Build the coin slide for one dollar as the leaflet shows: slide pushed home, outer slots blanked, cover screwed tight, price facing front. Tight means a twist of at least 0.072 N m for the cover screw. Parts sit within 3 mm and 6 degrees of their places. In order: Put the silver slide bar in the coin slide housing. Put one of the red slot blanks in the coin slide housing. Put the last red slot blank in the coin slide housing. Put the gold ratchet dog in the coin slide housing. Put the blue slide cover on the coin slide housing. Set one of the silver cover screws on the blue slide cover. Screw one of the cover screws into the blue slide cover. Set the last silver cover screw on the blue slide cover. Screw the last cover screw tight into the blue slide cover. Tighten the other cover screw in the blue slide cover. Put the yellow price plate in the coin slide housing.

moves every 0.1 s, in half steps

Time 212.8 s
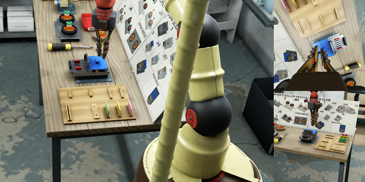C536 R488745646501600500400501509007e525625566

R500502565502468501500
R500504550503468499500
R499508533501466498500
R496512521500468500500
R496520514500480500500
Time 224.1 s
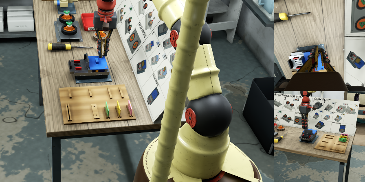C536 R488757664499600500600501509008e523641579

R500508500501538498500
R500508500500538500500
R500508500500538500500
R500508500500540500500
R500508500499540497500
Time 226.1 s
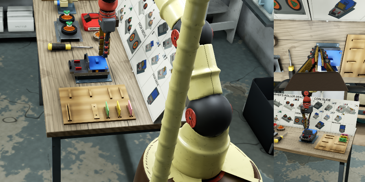C536 R490757662500600500526500403008e524639578

R497510498500538500500
R497510498500540500500
R497508498498540499500
R497508498498538499500
R497508498500538500500
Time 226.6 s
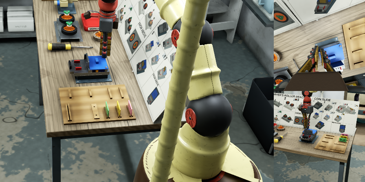C536 R490757661500600500491500400008e524639578

R497508498500538500500
R496510499500538500500
R496508499498540499500
R496508499498540499500
R496508499500538500500
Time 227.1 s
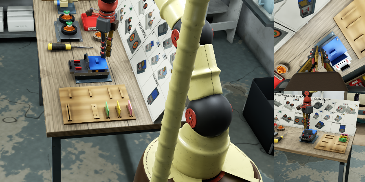C536 R490757661500600500457500410008e523639577

R496508499500538500500
R494508498500538500500
R494508498500540500500
R494508498500540500500
R493508500498536499500
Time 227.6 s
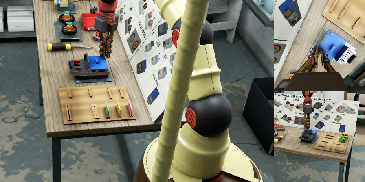C536 R489757660500600501429500430008e523638577

R494508501498522499500
hold
hold
R496506502500500500505
R496504502500500500509
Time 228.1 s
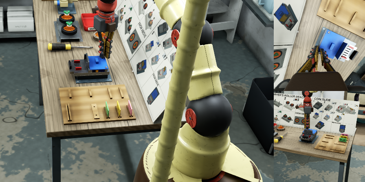C536 R489757660500600500422500437008e523639577

hold
hold
hold
R497502498501496498500
R494502501501484498500
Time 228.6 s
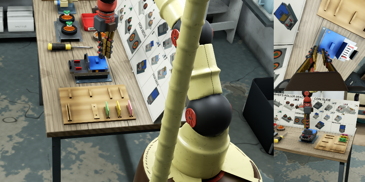C536 R489757660500600500423500437017e523638577

R494504506500470500500
R492504509500462500500
R492504509500456500500
R491504506500432500500
R496504502500404500500
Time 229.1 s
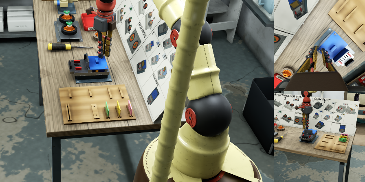C536 R488757662500600501453501412017e523640577

R497504501500390500500
R498504499500386500500
R497502501500386500500
R499502502500386500500
R498504503498386499500
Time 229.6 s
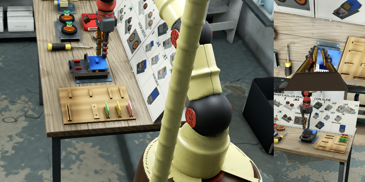C536 R488757662499600501549501413017e523639577

R497504501499386497500
R496504499501386498500
R496504499500386500500
R497504501500386500500
R498504503500386500500
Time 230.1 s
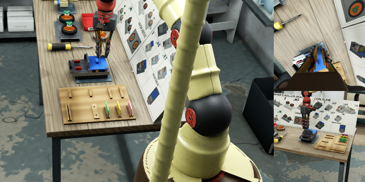C536 R488757662499600500600501496017e523639577

R498504503500386500500
R497504501498386499500
R496504499498386499500
R496504499500386500500
R497504501500386500500
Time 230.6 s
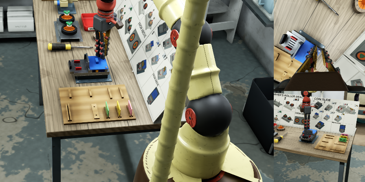C536 R488757662500600499556501583017e523640578

R499504502500386500500
R497502501500386500500
R497504501500386500500
R496504499501386498500
R496504502500386500500
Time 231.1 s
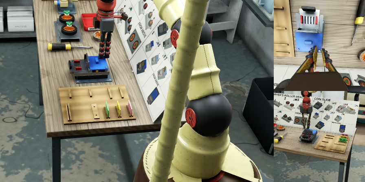C536 R488757662500600499458501591017e523640578

R494502501500386500500
R497504501500386500500
R497504501500386500500
R496504502500392500500
R494504506500416500500
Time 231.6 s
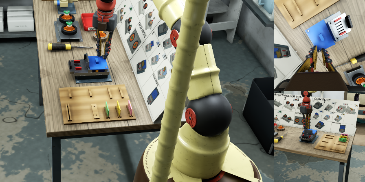C536 R488757662500600500401500513017e523640578

R494506506500442500500
R494504508500458500500
R496504509500464500500
R496504507500478500500
hold
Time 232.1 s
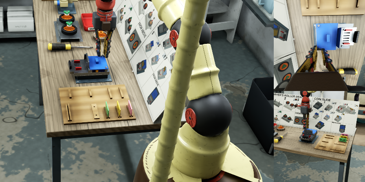C536 R487757663500600500403500474017e522641579

hold
hold
R498504499
R498504499500500500490
hold
hold
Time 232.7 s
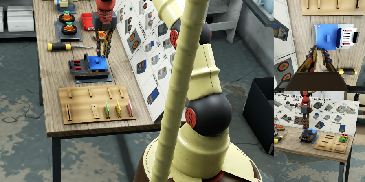C536 R487757663500600500403500474017e522641578

hold
hold
hold
hold
R497502501500500500497
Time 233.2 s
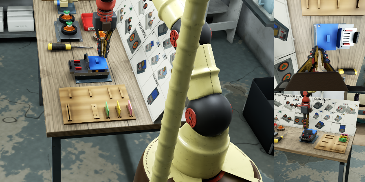C536 R487757663500600500403500474008e522641578

hold
hold
hold
hold
hold
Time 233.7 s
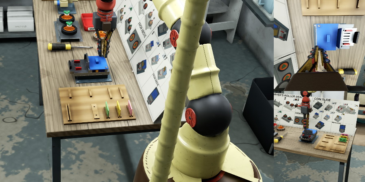C536 R487757663500600500403500474007e522641578

hold
R497502501498516499500
R499500502498532499500
R499500502500538500500
R500500500500538500500
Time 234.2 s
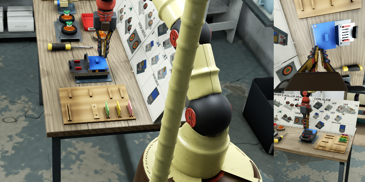C536 R488757663500600500400500492007e523641578

R500500500500540500500
R500500500498540499500
R500502500499540497500
R500502500499538497500
R500502500500538500500
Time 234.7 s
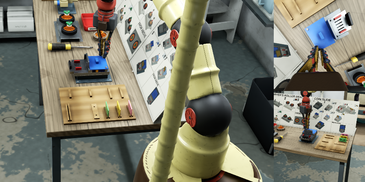C536 R488757663501600500404501527007e523640578

R500500500500540500500
R500502500500540500500
R500502500498538499500
R500502500498538499500
R500502500500538500500
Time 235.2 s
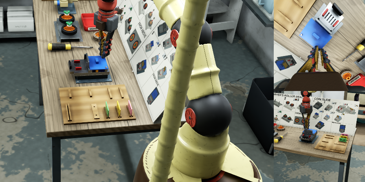C536 R489757663500600500419500558007e523640578

R501502498500540500500
R501502498498540499500
R501502498498538499500
R499500497499538497500
R499500497501538498500
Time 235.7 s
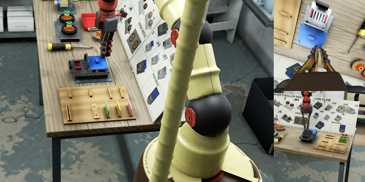C536 R489757663500600500444500583007e524639578

R499500497500540500500
R499500497498540499500
R499500497498538499500
R499500497498538499500
R499500497498538499500
